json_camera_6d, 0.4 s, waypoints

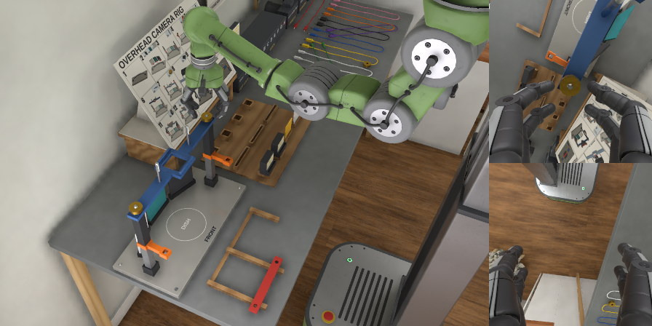R 562 -236 1503, 0 68 73, -96 -19 18, 126, tips 18 -74 147, 18 74 147, -18 74 147, -18 -74 147. L -99 -140 1286, 0 68 73, -100 -2 1, 44, tips 19 30 147, 18 -30 146, -18 -30 147, -18 29 147. Base. Camera 1133, 0 -68 -73
{"right": {"position": [0.562, -0.236, 1.503], "rotation": [-0.262, 0.707, -0.656, -0.965, -0.193, 0.178], "gripper": 0.126, "thumb": [0.018, -0.074, 0.147], "index": [0.018, 0.074, 0.147], "middle": [-0.018, 0.074, 0.147], "ring": [-0.018, -0.074, 0.147]}, "left": {"position": [-0.099, -0.140, 1.286], "rotation": [-0.026, 0.734, -0.679, -1.000, -0.022, 0.014], "gripper": 0.044, "thumb": [0.019, 0.030, 0.147], "index": [0.018, -0.030, 0.146], "middle": [-0.018, -0.030, 0.147], "ring": [-0.018, 0.029, 0.147]}, "base": [0.000, 0.000, 0.000]}

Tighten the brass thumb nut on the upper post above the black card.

{"right": {"position": [0.562, -0.236, 1.503], "rotation": [-0.262, 0.708, -0.655, -0.965, -0.193, 0.178], "gripper": 0.126, "thumb": [0.018, -0.074, 0.147], "index": [0.018, 0.074, 0.147], "middle": [-0.018, 0.074, 0.147], "ring": [-0.018, -0.074, 0.147]}, "left": {"position": [-0.113, -0.135, 1.281], "rotation": [0.806, 0.434, -0.402, -0.591, 0.592, -0.548], "gripper": 0.044, "thumb": [0.019, 0.031, 0.146], "index": [0.018, -0.030, 0.146], "middle": [-0.018, -0.030, 0.147], "ring": [-0.018, 0.029, 0.146]}, "base": [0.000, 0.000, 0.000]}
